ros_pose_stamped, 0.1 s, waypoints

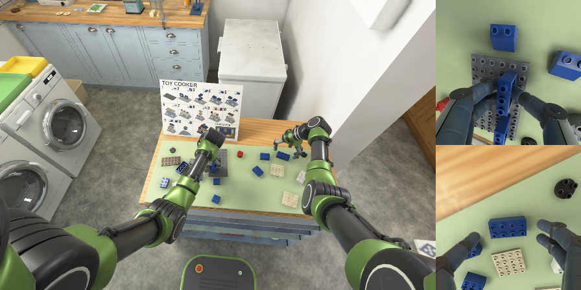R 664 -284 61, 0 0 -100, -32 -95 0, 82, tips 0 -50 145, 12 49 146, -12 49 147. L 557 73 39, 3 -26 -96, -11 96 -27, 2, tips 0 8 143, 12 -11 146, -12 -11 146. Base. Camera 105 5 902, 56 5 -83, 9 -100 0
right_pose: {position: {x: 0.6639, y: -0.2836, z: 0.0608}, orientation: {x: 0.987, y: -0.161, z: 0.001, w: 0.000}}
right_gripper: {position: 0.0815}
right_thumb: {thumb_x: 0.0000, thumb_y: -0.0500, thumb_z: 0.1453}
right_index: {index_x: 0.0115, index_y: 0.0488, index_z: 0.1464}
right_middle: {middle_x: -0.0115, middle_y: 0.0485, middle_z: 0.1468}
left_pose: {position: {x: 0.5568, y: 0.0725, z: 0.0394}, orientation: {x: -0.055, y: 0.989, z: -0.134, w: 0.009}}
left_gripper: {position: 0.0016}
left_thumb: {thumb_x: 0.0000, thumb_y: 0.0076, thumb_z: 0.1432}
left_index: {index_x: 0.0115, index_y: -0.0110, index_z: 0.1461}
left_middle: {middle_x: -0.0115, middle_y: -0.0113, middle_z: 0.1462}
base: {forward: 0.0000, left: 0.0000, turn_left: 0.000}

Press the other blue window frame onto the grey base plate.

right_pose: {position: {x: 0.6648, y: -0.2831, z: 0.0609}, orientation: {x: 0.987, y: -0.159, z: 0.004, w: -0.001}}
right_gripper: {position: 0.0818}
right_thumb: {thumb_x: 0.0000, thumb_y: -0.0502, thumb_z: 0.1453}
right_index: {index_x: 0.0115, index_y: 0.0492, index_z: 0.1464}
right_middle: {middle_x: -0.0115, middle_y: 0.0486, middle_z: 0.1466}
left_pose: {position: {x: 0.5567, y: 0.0728, z: 0.0396}, orientation: {x: -0.055, y: 0.992, z: -0.116, w: 0.008}}
left_gripper: {position: 0.0213}
left_thumb: {thumb_x: 0.0000, thumb_y: 0.0230, thumb_z: 0.1463}
left_index: {index_x: 0.0115, index_y: -0.0181, index_z: 0.1461}
left_middle: {middle_x: -0.0115, middle_y: -0.0174, middle_z: 0.1462}
base: {forward: -0.0004, left: -0.0003, turn_left: 0.000}
